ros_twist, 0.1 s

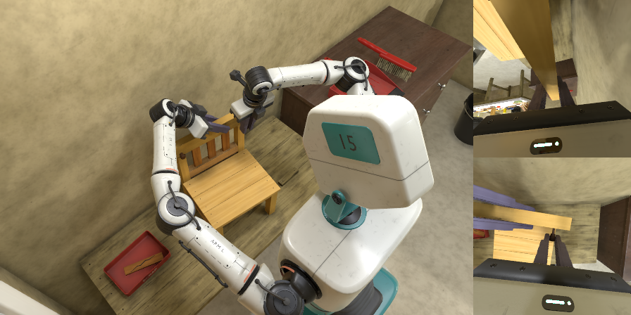R 501 -132 344, 20 -4 -98, -19 -98 0, 15. L 558 -77 353, -14 -69 -71, 98 -20 0, 26. Base. Camera -40 453 1321, 40 -40 -82, -72 -70 -1

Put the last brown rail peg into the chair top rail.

right_twist: {linear: {x: 0.025, y: -0.010, z: -0.001}, angular: {x: 0.00, y: 0.00, z: 0.00}}
right_gripper: {position: 0.000}
left_twist: {linear: {x: -0.006, y: 0.002, z: 0.000}, angular: {x: 0.00, y: 0.00, z: 0.00}}
left_gripper: {position: 0.000}
cmd_vel: {linear: {x: 0.000, y: 0.000}, angular: {z: 0.00}}
